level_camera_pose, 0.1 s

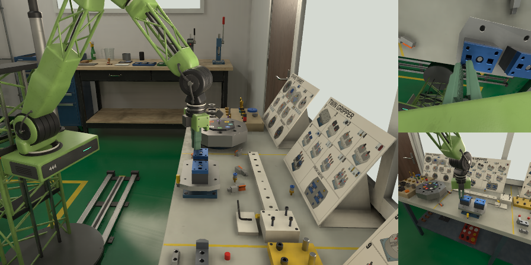R -10 427 969, 0 100 0, 40 0 -92, 8. Camera 535, 0 35 94, 100 0 0
R497607492500600500540500408008

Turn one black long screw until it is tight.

R498607492500600500506500400000
